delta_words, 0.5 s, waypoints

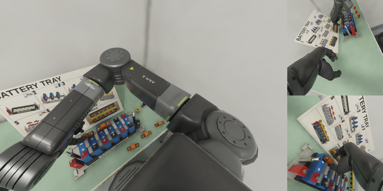R -237 418 150, 27 93 26, -63 -3 78, 10, tips 13 30 123, 15 64 125, 7 45 63, -10 43 56, -22 42 51. L -491 378 -42, 0 100 0, -47 0 -88, 40, tips 15 -19 124, 24 -74 125, 6 -74 125, -10 -40 66, -21 -39 59. Base. Head -42 45. Camera 531, 3 74 67, 100 -5 0

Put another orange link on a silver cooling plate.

R right 46 up 23 away 50 tipnear 4 ccw 1 tipleft 4 open 11t501492501i500508500m499498511r500497507l500499506 L right 0 open 1t500500500i500500500m500500500r500500500l500500500 B500500500 E501500
